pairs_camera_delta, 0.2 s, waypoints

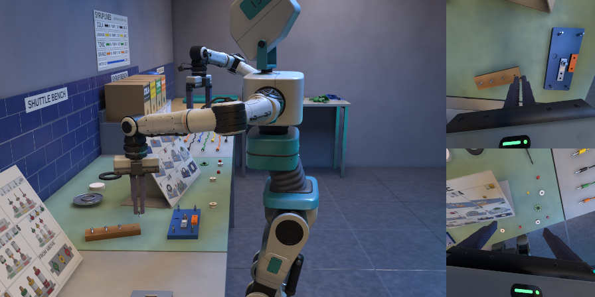R -101 -149 1857, 1 97 24, 51 -21 83, 128. L -253 183 1292, 0 97 25, 98 -5 19, 8. Base. Camera 565, -1 -97 -24

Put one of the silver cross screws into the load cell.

R: position x=+0 y=+0 z=+0 rotation rx=+0.0 ry=+0.0 rz=+0.0 | L: position x=+50 y=-7 z=+3 rotation rx=-0.4 ry=+0.6 rz=-0.2 grip=-7 | base forward=+0 left=+0 turn_left=+0.0
